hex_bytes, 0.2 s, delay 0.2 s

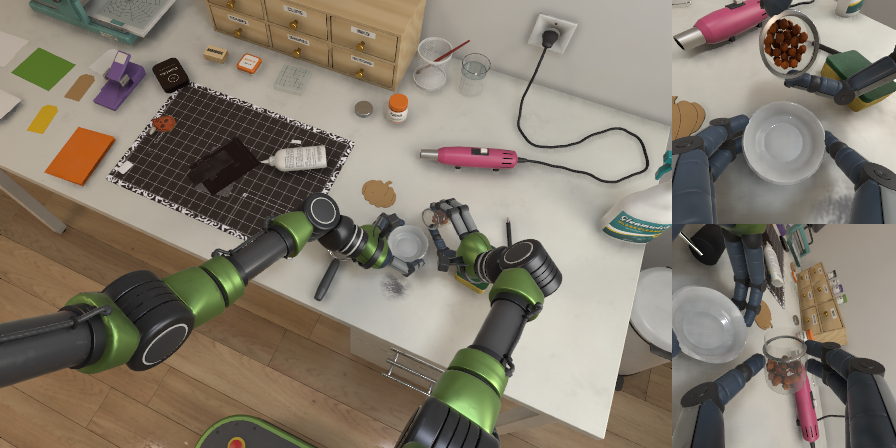R 181 871 442, -46 30 84, 13 -91 40, 41, tips 0 -29 145, 12 29 146, -12 30 146. L 124 930 415, 67 66 34, 45 0 -89, 72, tips 0 46 145, 12 -45 146, -12 -41 146. Camera 954, -2 90 45, 100 2 0

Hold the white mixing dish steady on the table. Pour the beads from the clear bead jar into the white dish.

81A7F284A85286064CCA88008008008008008008008008008008008008008008008BB800800800800800800800800800
